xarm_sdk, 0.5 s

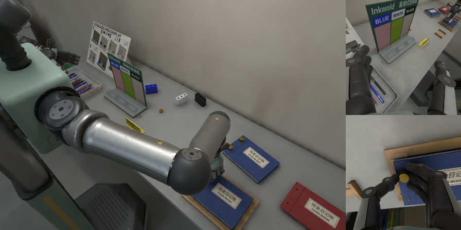R 419 -469 55, -1 1 -100, -3 -100 -1, 17, tips 0 -17 144, 23 14 145, 0 18 147, -23 13 145. L 300 399 262, 54 -66 -51, -71 -69 14, 126, tips 0 76 145, 23 -74 147, 0 -74 147, -23 -74 147. Base. Camera -13 -738 900, 47 52 -71, 72 -70 -4
right.set_servo_cartesian([419.3, -469.4, 55.0, -179.7, 0.6, -1.9])
right.set_gripper_position(116)
right.move_thumb(0.0, -16.8, 143.8)
right.move_index(23.0, 14.1, 144.9)
right.move_middle(0.0, 18.1, 146.6)
right.move_ring(-23.0, 13.2, 145.2)
left.set_servo_cartesian([300.2, 399.0, 261.6, 165.3, -57.9, -33.4])
left.set_gripper_position(850)
left.move_thumb(0.0, 75.7, 144.9)
left.move_index(23.0, -74.1, 146.5)
left.move_middle(0.0, -74.1, 146.5)
left.move_ring(-23.0, -74.1, 146.5)
base.move(0.0, 0.0, 0.0)

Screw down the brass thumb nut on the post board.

right.set_servo_cartesian([418.6, -469.4, 55.7, -180.5, 0.2, -68.2])
right.set_gripper_position(9)
right.move_thumb(0.0, -1.1, 138.1)
right.move_index(23.0, 7.1, 143.5)
right.move_middle(0.0, 2.6, 141.9)
right.move_ring(-23.0, 6.1, 142.7)
left.set_servo_cartesian([300.2, 399.0, 261.7, 165.2, -57.9, -33.3])
base.move(0.1, -0.1, 0.0)
